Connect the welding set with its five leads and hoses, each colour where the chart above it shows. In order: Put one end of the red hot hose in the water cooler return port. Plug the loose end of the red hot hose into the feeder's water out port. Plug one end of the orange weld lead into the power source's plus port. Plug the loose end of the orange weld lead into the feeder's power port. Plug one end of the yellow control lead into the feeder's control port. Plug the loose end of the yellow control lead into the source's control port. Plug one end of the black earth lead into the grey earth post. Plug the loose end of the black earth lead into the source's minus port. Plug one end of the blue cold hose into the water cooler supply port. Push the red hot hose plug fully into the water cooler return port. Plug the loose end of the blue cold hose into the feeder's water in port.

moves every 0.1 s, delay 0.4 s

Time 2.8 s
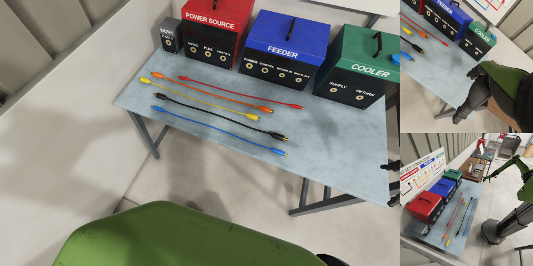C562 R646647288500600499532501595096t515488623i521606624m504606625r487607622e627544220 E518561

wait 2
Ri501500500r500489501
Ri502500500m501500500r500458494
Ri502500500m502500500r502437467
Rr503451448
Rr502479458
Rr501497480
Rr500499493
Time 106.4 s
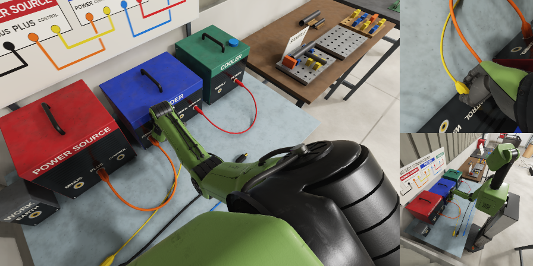C558 R465682367519572567444564447018t517531624i524564626m506563625r490543556e507625295 E467558

hold
R499500503
R500501502t502528489i498484495m500486494
Rt500510497i500495498m500495498
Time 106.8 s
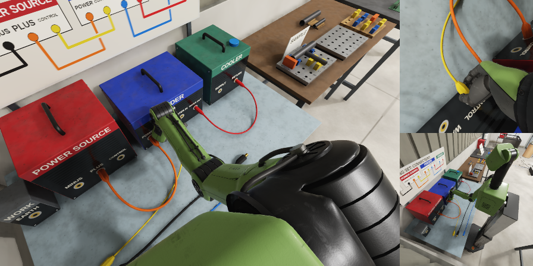C558 R466682366519572567444564447018t518531624i523564626m506563625r490543556e508625293 E467558

Rt500499500i500501500m500501500
Rt500498500i500502500m500502500
Rt500497500i499503500m500503500
Rt500497500i499504500m500504500
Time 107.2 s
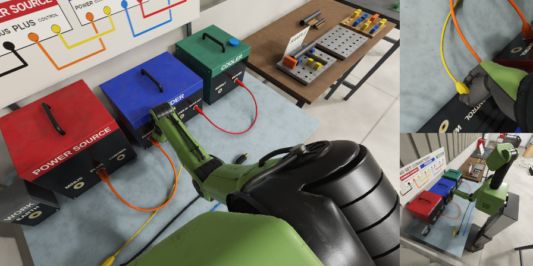C558 R466682366519571568444564448018t517531624i523564626m506563625r490543556e508626293 E467558

Rt499493500i500506500m500507500r500498504
Ri501504500m500505500r500499505
Rt498496500r500499505
Rr500499506
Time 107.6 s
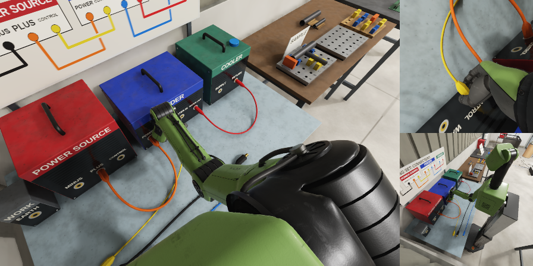C558 R466682366519571568444564448023t517528624i523567626m506566625r490543556e509626292 E467558

R500500499500500500500
R501500498503500502500m501500500r500499504
R503500497505499503500
R503500498504499502500
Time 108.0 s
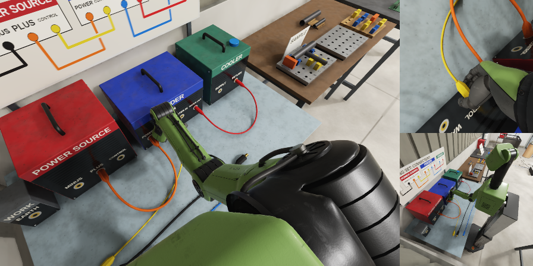C558 R466682366519571568444564448035t516522624i524572626m506572625r490542561e509626292 E467558

Rm500501500
hold
Rt500504500i500494499m500496500
R500500500m500495500
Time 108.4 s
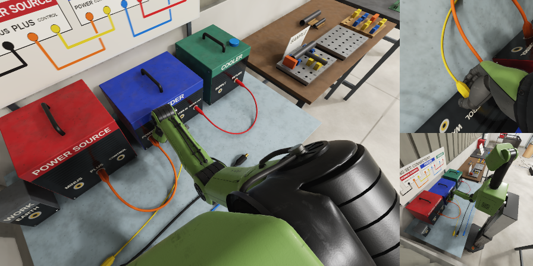C558 R466682365517569570442565450036t515521624i524572626m507571625r490540566e510627290 E467558

Rt500504500i500494500m500495500
Rt500504500i500499500m500495500
Ri500501500m500495500
Rt500503501m500499500
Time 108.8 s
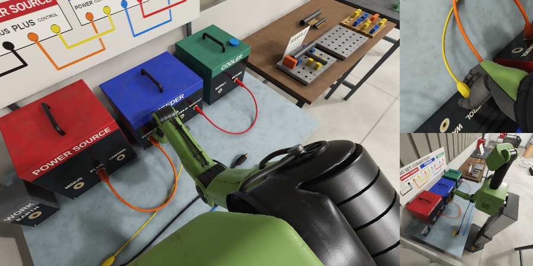C558 R467682365516568572442565451034t515522624i524571626m507571625r490540566e511628289 E467558

Rt500504500
Rt500504500
Rt500505500
Rt500507498i499496499m499494498r500500499
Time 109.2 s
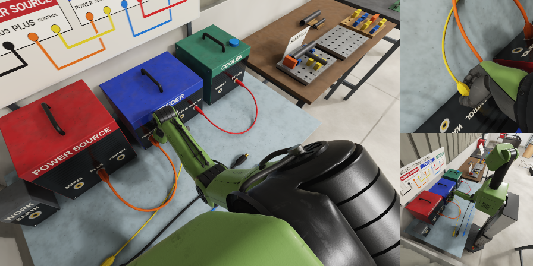C558 R467682365516568572442565451025t515527624i524567625m507566626r490540566e511628289 E467558

Rt502521492i498489497m499487495r500500497
Rt504534484i498483494m499481491
Rt504536482i498482494m499480490r500500497
Rr500500497
hold
Rm499480491r500500497
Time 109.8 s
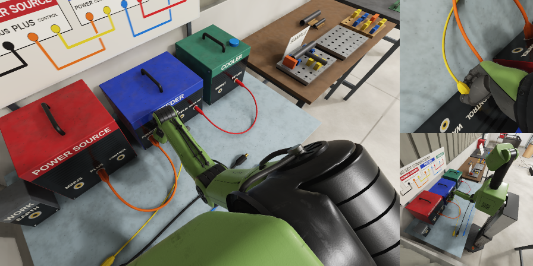C558 R467682365516568572442565451020t515532624i523567625m506566626r490540565e511628289 E467558

hold
Rr500501497
R499498502499499499500
R498497505498498497500
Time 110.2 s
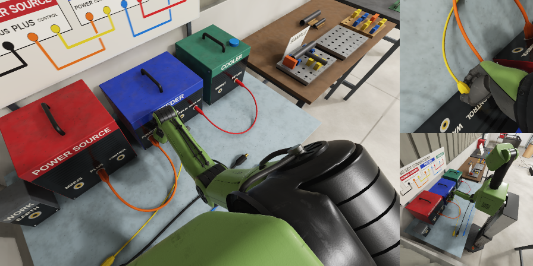C558 R467682365516568572442565451018t515533624i524566625m506565625r490540561e511628289 E467558

R497497507498499498500r500501498
R495497508
R494498510
R493498511t502533484i497481494r500501499
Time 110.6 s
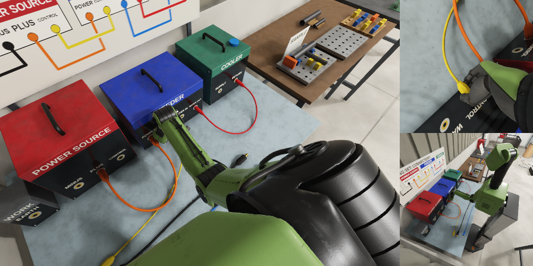C558 R467682366516568571443565450018t516533624i524566625m507565625r490541558e510627290 E467558

R492497510
R491497508
R493497508
R494496508t499533484
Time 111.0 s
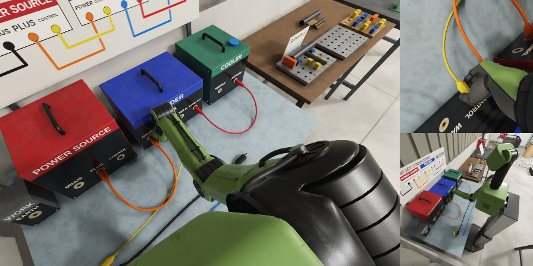C558 R466682367517570569445565448018t518534624i524567625m507566625r490542556e508626293 E467558

R495496509
R496497510
R496498510
R496499510
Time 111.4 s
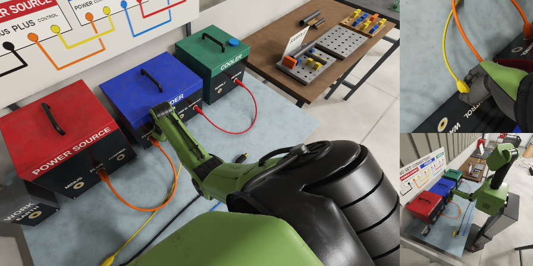C558 R465682367517570569445565447018t519534624i524567625m507565625r490543555e507625294 E467558

R496500509
R495500508
R494499508
R494499507
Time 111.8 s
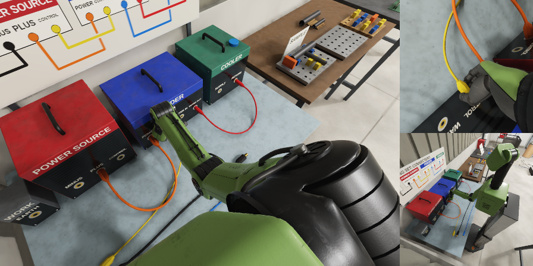C558 R465682368517570569445565447018t518534624i524567625m507566625r490543555e508625294 E467558

R497499504t498533484
R500499502
R500499502
R500499502
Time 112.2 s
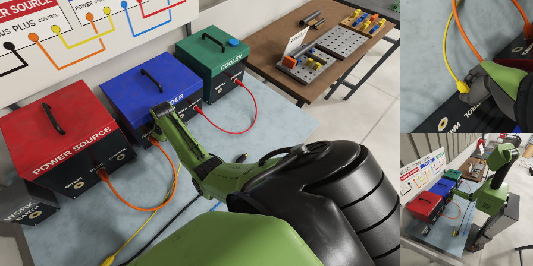C558 R465682368517570569445565448018t518533624i524567625m507565625r490543555e507625294 E467558

hold
hold
R500499501
R502499500
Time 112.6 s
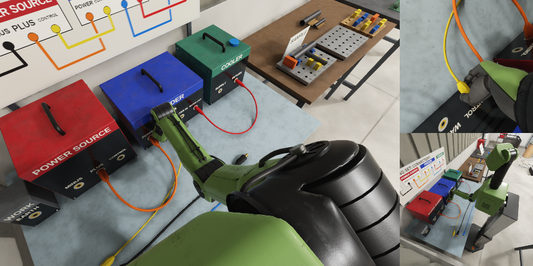C558 R466682367517570570445565448018t516533624i523566625m507565625r490543555e509626292 E467558

hold
Rt500526489i499486495m499484493
Rt500509497i500495499m500494498
R499498500t501499500i500501500m500501500
R498494496499500500500t501499500i499503500m500502500
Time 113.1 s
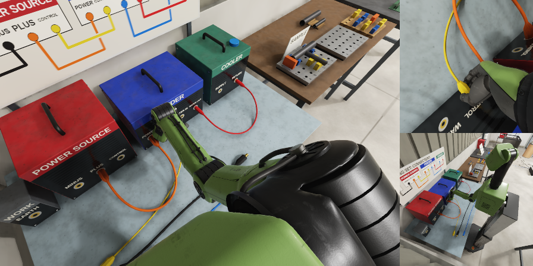C558 R466682366517569570444565449018t515533624i523566625m507565625r490543555e509626291 E467558

R498488489498500501500t500498500i499504500m500503500
R504480479498500500500t500497500i500504500m500503500
R511476473497500500500t500490500i500507500m500505500r500498505
R516479474497501499500i500503500m499504500r500499506
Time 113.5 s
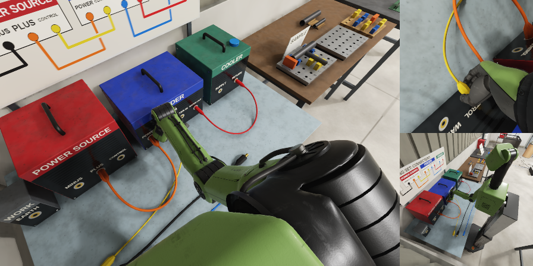C558 R466682366517569570444565449020t515531624i524567625m507567625r490543555e510626291 E467558

R516484480t499494500i501500500r500500507
R510492490r500499506
R504498498i500499500
R501500501
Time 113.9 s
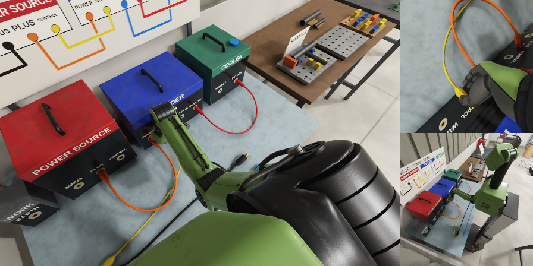C558 R468674359516572568444563446030t516527624i523573625m507571626r490542556e511629285 E467558

Rr500500501
B499500501
B495500504
B487500509
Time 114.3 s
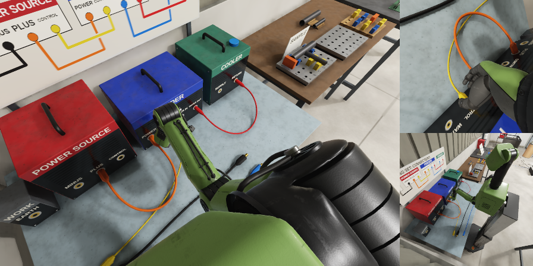C558 R472670353517573567444563446037t515521624i524573625m506573626r490540565e514631281 E467558

B476500515
B466499520
R501498496 B458499526
B450499530
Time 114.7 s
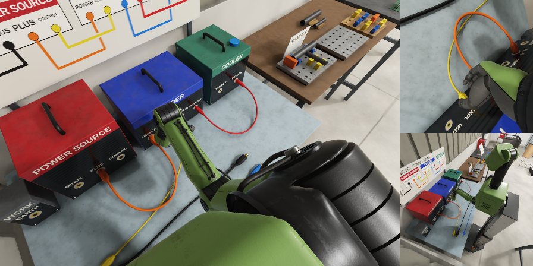C558 R472670353517573566444563446037t515521624i523573625m506573626r490540566e514631281 E467558

B443498534
B438498539
R500499499500500500500 B434498541
B432497542
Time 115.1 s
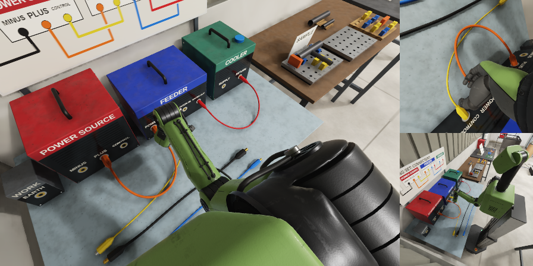C558 R472670353517573566444563446037t515521624i523573625m506573626r490540566e514631281 E467558

B431497544
B431497541
B432498540
B436498539
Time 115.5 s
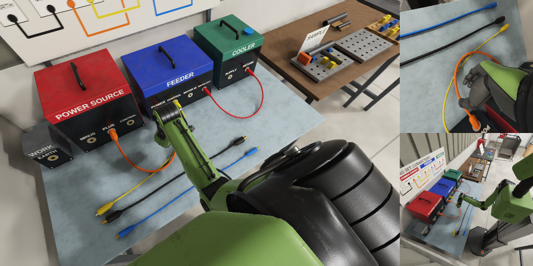C558 R472670353517573566444563446037t515521624i523573625m506573626r490540566e514631281 E467558

B441498537
B447498534
B455498528
B463499522
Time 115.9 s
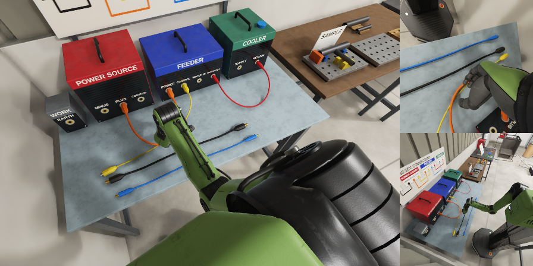C558 R472670353517573566444563446037t515521624i523573625m506573626r490540566e514631282 E467558

B472499516
R500501502 B482499511
B492499505
B503500506
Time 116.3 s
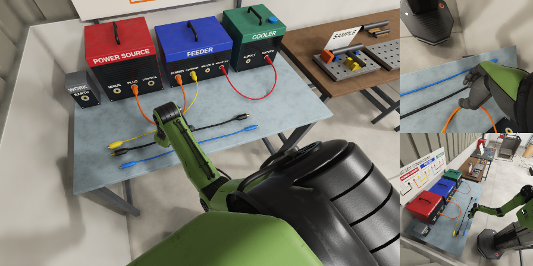C558 R472670353517573566444563446037t515521624i523573625m506573626r490540566e513631282 E467558

B516500516
B529500530
R497502502 B541501543
B551502554
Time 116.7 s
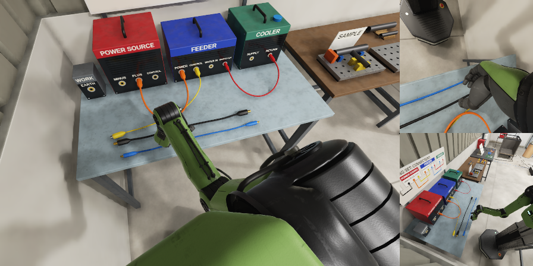C558 R472669354517573567444563446037t515521624i523573625m506573626r490540566e513631282 E467558

R497501502 B559503561
B563504564
B564504564
R499500499 B563504562
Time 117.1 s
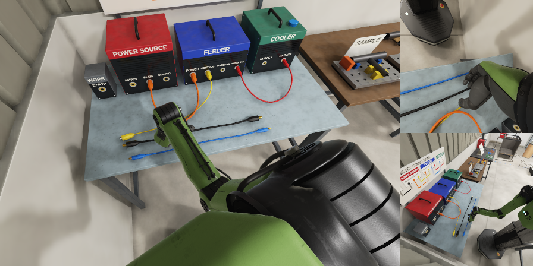C558 R471669353517573566444563446037t515521624i523573625m506573626r490540566e513631282 E467558

B559504558
B551503550
B541502539
R502498497 B530501528
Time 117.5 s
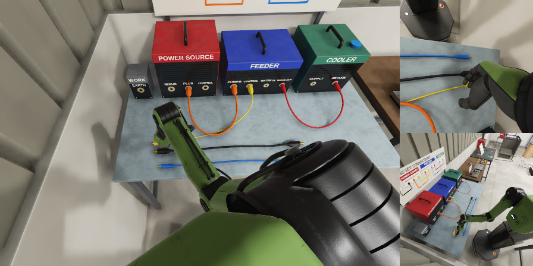C559 R472670353517573566444562446037t515521624i523573625m506573626r490540566e513631281 E467558

R503498497 B517501516
hold
hold
hold
